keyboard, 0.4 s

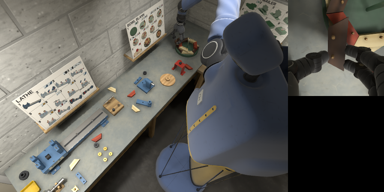R 310 1133 1344, 0 100 1, 68 1 -73, 25, tips 0 -24 175, 15 24 177, -15 25 177. Base. Camera 2106, 0 84 54, 100 0 0

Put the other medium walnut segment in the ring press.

> d69 r3 s54 e13 x14
